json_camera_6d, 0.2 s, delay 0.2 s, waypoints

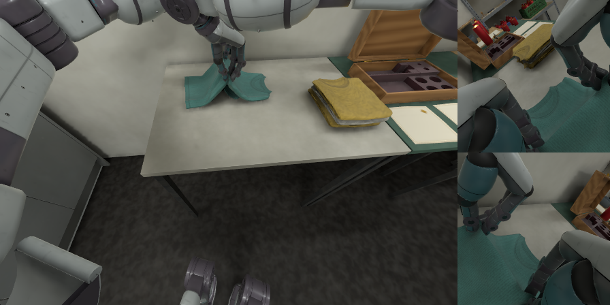R -1 -274 534, 2 55 84, 84 -46 29, 0, tips 22 47 154, 30 69 154, 6 67 155. L -17 -402 616, 1 54 84, -99 -10 8, 0, tips 21 -44 153, 29 -63 155, 6 -60 153. Base. Head 17 57. Camera 411, 0 -55 -84
{"right": {"position": [-0.001, -0.274, 0.534], "rotation": [-0.547, -0.695, 0.467, 0.837, -0.465, 0.289], "gripper": 0.000, "thumb": [0.022, 0.047, 0.154], "index": [0.030, 0.069, 0.154], "middle": [0.006, 0.067, 0.155]}, "left": {"position": [-0.017, -0.402, 0.616], "rotation": [-0.126, 0.833, -0.538, -0.992, -0.101, 0.075], "gripper": 0.000, "thumb": [0.021, -0.044, 0.153], "index": [0.029, -0.063, 0.155], "middle": [0.006, -0.060, 0.153]}, "base": [0.000, 0.000, 0.000], "head": [0.297, 0.992]}

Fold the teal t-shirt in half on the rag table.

{"right": {"position": [-0.001, -0.277, 0.531], "rotation": [-0.546, -0.700, 0.460, 0.838, -0.456, 0.301], "gripper": 0.000, "thumb": [0.025, 0.080, 0.139], "index": [0.029, 0.049, 0.146], "middle": [0.007, 0.054, 0.149]}, "left": {"position": [-0.018, -0.405, 0.613], "rotation": [-0.122, 0.835, -0.537, -0.993, -0.098, 0.072], "gripper": 0.000, "thumb": [0.026, -0.077, 0.140], "index": [0.028, -0.041, 0.145], "middle": [0.007, -0.052, 0.149]}, "base": [0.000, 0.000, 0.000], "head": [0.297, 0.992]}
